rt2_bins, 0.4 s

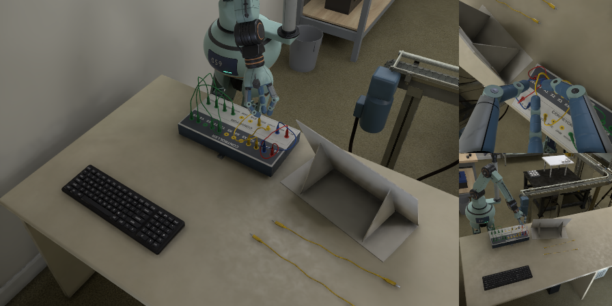R 388 372 243, 21 38 -90, 6 -93 -37, 24, tips 0 -20 146, 18 10 146, -17 10 147. Base. Camera 1338 881 1147, -58 -39 -71, -56 83 0

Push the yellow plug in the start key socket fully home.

0 110 123 134 133 119 159 210 128 128 128 128 128 128 128 128 128 128 128 128
